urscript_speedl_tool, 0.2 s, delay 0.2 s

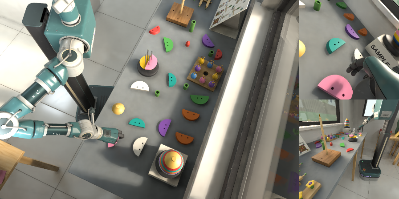R -155 1209 278, -2 100 0, 100 2 2, 66, tips 15 7 124, 24 87 126, 7 87 125, -10 40 66, -21 39 60. Base. Camera 2061, 3 93 38, 100 -4 0

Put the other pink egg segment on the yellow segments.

speedl(in_tool([0.000, 0.005, 0.023, 0.00, 0.00, 0.00]), a=5)
rq_move(81)
set_thumb([0.000, 0.000, 0.000])
set_index([0.000, 0.000, 0.000])
set_middle([0.000, 0.000, 0.000])
set_ring([0.000, 0.000, 0.000])
set_little([0.000, 0.000, 0.000])
set_base([0.000, 0.000, 0.00])
